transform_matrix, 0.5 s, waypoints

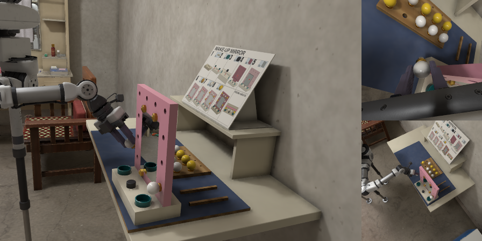R 715 -191 119, 63 10 -77, 73 -42 54, 32. Base. Camera 909 -1170 501, -2 96 -28, 100 4 7
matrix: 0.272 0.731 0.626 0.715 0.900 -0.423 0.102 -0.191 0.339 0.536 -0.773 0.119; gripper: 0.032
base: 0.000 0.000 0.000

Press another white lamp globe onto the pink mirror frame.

matrix: 0.328 0.513 0.793 0.689 0.477 -0.815 0.330 -0.275 0.815 0.270 -0.512 0.107; gripper: 0.024
